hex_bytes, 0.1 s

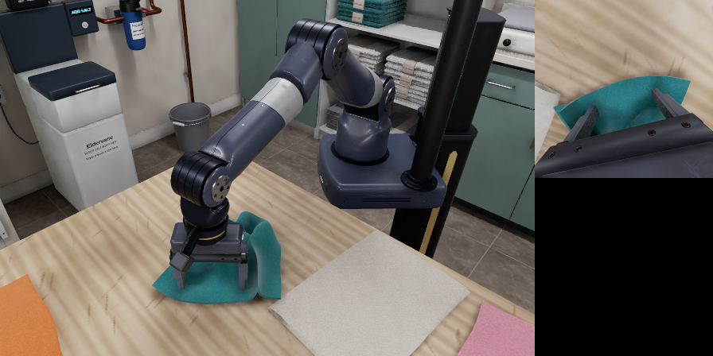R -94 566 481, -1 100 1, -100 -1 1, 97. Camera 584, 0 58 82, 100 -1 0

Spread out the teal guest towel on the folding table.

7F17F183180481A7E41E4
